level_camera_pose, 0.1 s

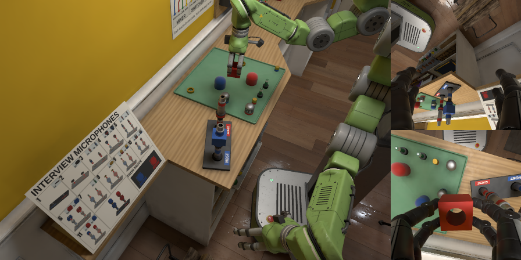R 164 684 921, 1 100 1, -23 1 -97, 46, tips 19 -31 146, 18 31 146, -18 31 146, -18 -31 146. L 193 765 295, -18 87 47, -94 0 -35, 126, tips 18 74 147, 18 -74 147, -18 -74 147, -18 74 147. Base. Camera 946, 0 76 65, 100 0 0
R541671480501600501477501403046t500500500i500500500m500500500r500500500 L548691324482587547406500465126t500500500i500500500m500500500r500500500 B500500500

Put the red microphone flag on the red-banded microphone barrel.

R536670470500600500484500401032t500518495i500473492m500473492r500527491
